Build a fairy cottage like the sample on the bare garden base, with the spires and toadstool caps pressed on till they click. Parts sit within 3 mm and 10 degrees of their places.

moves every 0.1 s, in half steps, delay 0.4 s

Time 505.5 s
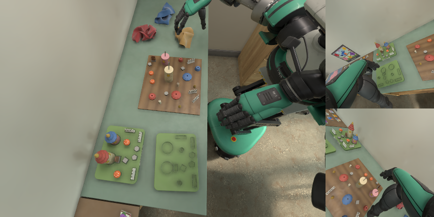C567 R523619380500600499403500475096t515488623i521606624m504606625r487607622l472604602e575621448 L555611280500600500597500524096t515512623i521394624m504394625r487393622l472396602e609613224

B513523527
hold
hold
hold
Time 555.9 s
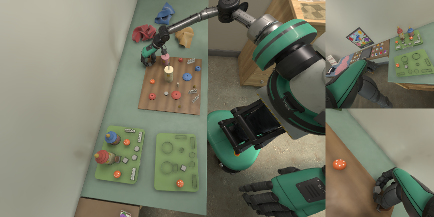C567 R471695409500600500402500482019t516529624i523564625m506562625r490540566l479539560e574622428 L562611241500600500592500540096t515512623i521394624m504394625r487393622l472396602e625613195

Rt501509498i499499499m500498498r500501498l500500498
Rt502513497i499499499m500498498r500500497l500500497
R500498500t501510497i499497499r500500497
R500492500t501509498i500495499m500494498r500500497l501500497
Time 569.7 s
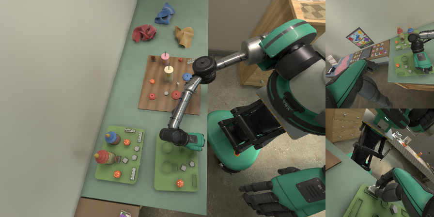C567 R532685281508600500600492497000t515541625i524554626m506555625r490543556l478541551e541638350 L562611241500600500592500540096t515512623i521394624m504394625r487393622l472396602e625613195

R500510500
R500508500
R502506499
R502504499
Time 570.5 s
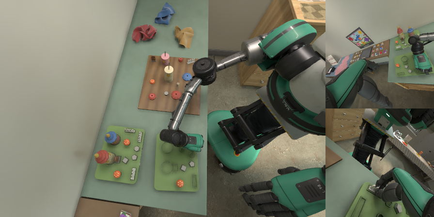C567 R532689281507600501600493496000t515541625i524554626m506555625r490543556l478541551e542640350 L562611241500600500592500540096t515512623i521394624m504394625r487393622l472396602e625613195

Rt500499500i500501500m500501500
Rt500499500i500502500m500502500
Rt500498499i500503499m500503499
Rt500498500m500503500
Rt500494499i500505499m500505500r500498504l500499502
Rt500495500i500503500m500503500l501498505
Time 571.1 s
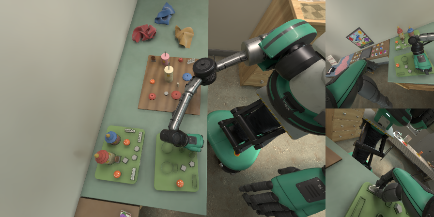C567 R532689281507600501600493496002t515539625i524555626m506556625r490543556l478541551e542640350 L562611241500600500592500540096t515512623i521394624m504394625r487393622l472396602e625613195

Rm500501500r500498507l500499504
hold
R500494500r500500503l500500502
R501484502i499500500r500500502
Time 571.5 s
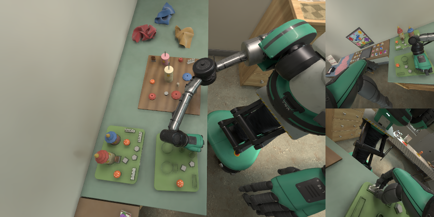C567 R532690281507600501600493496011t515535624i524560625m506561625r490542558l478541553e542640349 L562611241500600500592500540096t515512623i521394624m504394625r487393622l472396602e625613195

R501468502r500500502
R502454504500502500500r500500502l500500502
R503448521502506499500t500497500i500503500m500502500
R501452548500512500500
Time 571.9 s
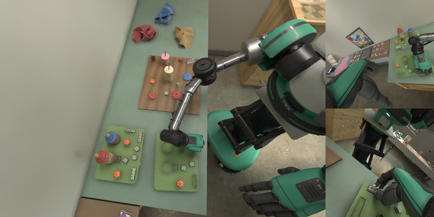C567 R532689281507600501600493496013t515533624i524561626m506561625r490541564l478540557e542640350 L562611241500600500592500540096t515512623i521394624m504394625r487393622l472396602e625613195

R502462575500520500500t500498500i500502500l501500501e492496597
R505472596499526498500m500501500e500498620
R508478608499528498500l501499501e511498630
R508484612499528498500
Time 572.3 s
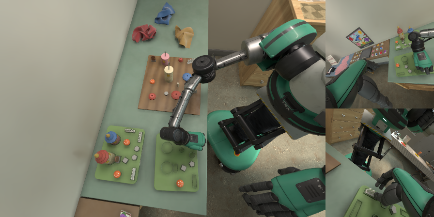C567 R532680284507600501600493493016t515531624i523562626m506562625r490541566l478540559e540638356 L562611241500600500592500540096t515512623i521394624m504394625r487393622l472396602e625613195

R506490613501528497500
R505494611501530497500
R505496611501530497500
R505496611499530498500
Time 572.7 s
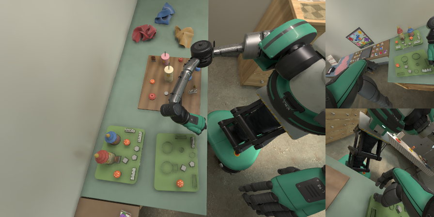C567 R533674303506600499597494475018t515530624i523563626m506563625r490541566l479539560e542637383 L562611241500600500592500540096t515512623i521394624m504394625r487393622l472396602e625613195

R507498611499528498500
R507500611500528500500
R507502611502528499500
R507502611501530497500
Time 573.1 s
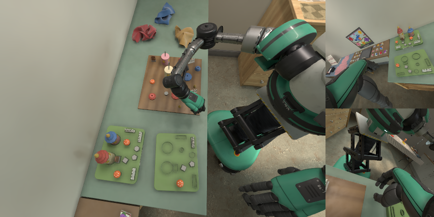C567 R534673327507600497589493455019t515530624i523563626m506563625r490541566l479539560e553633407 L562611241500600500592500540096t515512623i521394624m504394625r487393622l472396602e625613195

R505504611499530498500
R505506611500528500500
R507508611500528500500e581436535
R507508611500528500500
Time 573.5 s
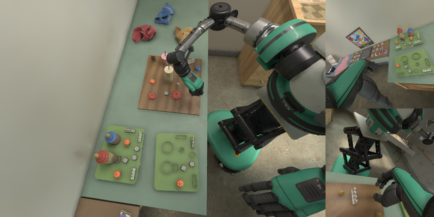C567 R535673350506600496578493438019t515530624i523563626m506563625r490541566l479539560e570621425 L562611241500600500592500540096t515512623i521394624m504394625r487393622l472396602e625613195

R507508611500530500500
R507512611499528498500
R506514609500528500500
R507518606500528500500
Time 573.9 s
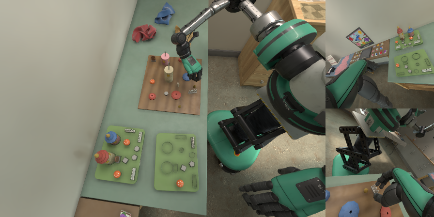C567 R536674373505600494563492423019t515530624i523563626m506563625r490541566l479539560e587607433 L562611241500600500592500540096t515512623i521394624m504394625r487393622l472396602e625613195

R507520595500526500500
R506522578500520500500
R503524557502514499500
R504522533502508499500
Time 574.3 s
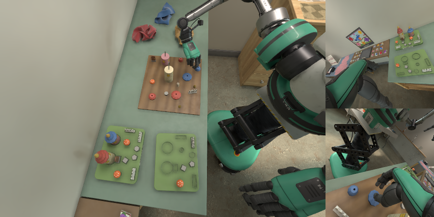C567 R538677396504600492545491411019t515530624i523563626m506563625r490541566l479539560e597600434 L562611241500600500592500540096t515512623i521394624m504394625r487393622l472396602e625613195

R502514514
hold
hold
hold
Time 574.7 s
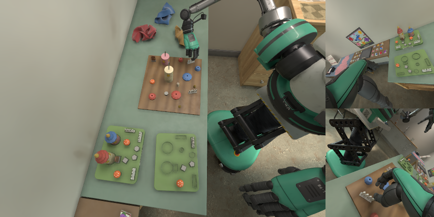C567 R539682411503600491533491406019t515530624i523563626m506563625r490541566l479539560e599599435 L562611241500600500592500540096t515512623i521394624m504394625r487393622l472396602e625613195

hold
R500508500
R500518500
R500530500
